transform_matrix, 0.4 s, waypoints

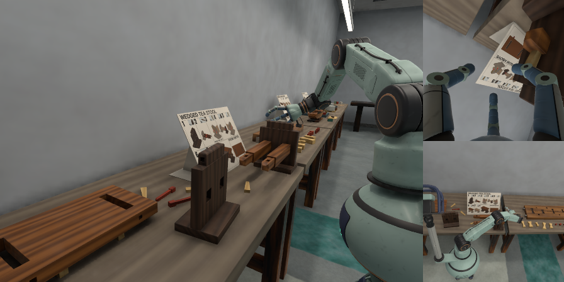R 455 -501 204, 82 31 -48, -29 95 12, 75, tips 0 -46 147, 39 23 147, -39 22 147. Base. Camera 82 691 399, 51 -83 -25, -85 -53 4
matrix: -0.497 -0.293 0.817 0.455 -0.044 0.948 0.314 -0.501 -0.867 0.120 -0.484 0.204; gripper: 0.075; thumb: 0.000 -0.046 0.147; index: 0.039 0.023 0.147; middle: -0.039 0.022 0.147
base: 0.000 0.000 0.000

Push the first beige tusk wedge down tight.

matrix: -0.495 -0.287 0.820 0.457 -0.034 0.950 0.311 -0.484 -0.868 0.126 -0.480 0.198; gripper: 0.080; thumb: 0.000 -0.049 0.147; index: 0.041 0.024 0.147; middle: -0.041 0.024 0.147
